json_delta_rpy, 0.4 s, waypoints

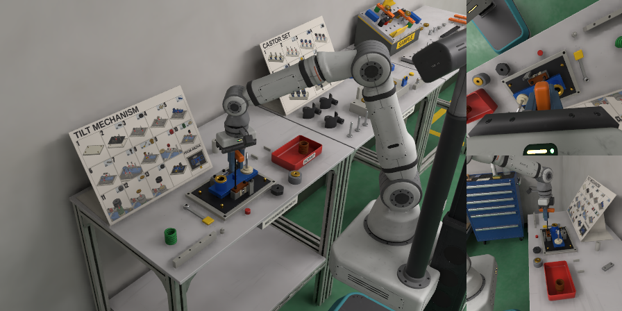R 484 233 140, 1 0 -100, 42 91 0, 17. Camera -320 1263 1081, 51 -64 -57, -78 -62 0

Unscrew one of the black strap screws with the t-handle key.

{"arm": {"position": {"x": 0.8, "y": -1.9, "z": -1.1}, "rotation": {"roll": -0.4, "pitch": 0.2, "yaw": 55.8}, "grip": 0.00}}
